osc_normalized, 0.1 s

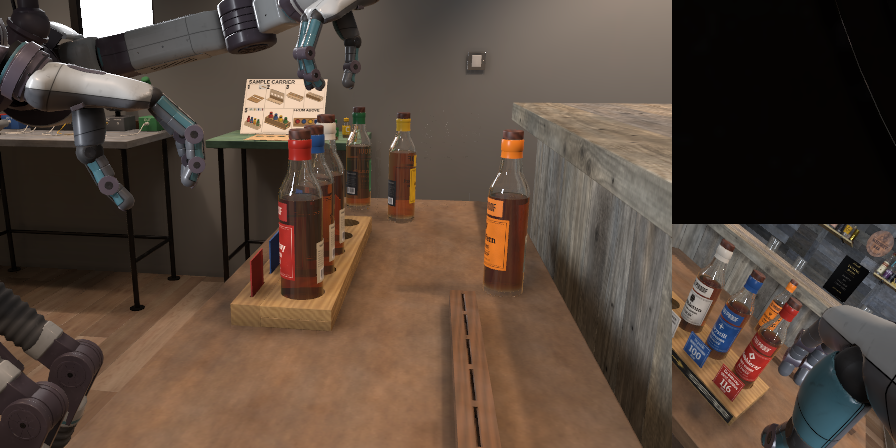R 539 -519 198, 33 8 -94, 91 24 34, 60, tips 21 18 153, 30 98 155, 6 98 155. L 747 -184 314, 1 -2 -100, 75 67 -1, 56, tips 22 -19 153, 30 -96 154, 6 -97 155. Camera 765 -1247 335, -1 97 -25, 100 1 0

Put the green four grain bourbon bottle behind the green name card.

[0.000, -0.001, 0.000, 0.000, 0.000, 0.000, -0.01, 0.000, 0.000, 0.000, 0.000, 0.000, 0.000, 0.000, 0.000, 0.000, 0.015, 0.121, -0.005, 0.001, -0.003, 0.055, 0.05, 0.000, 0.000, 0.000, 0.000, 0.000, 0.000, 0.000, 0.000, 0.000]
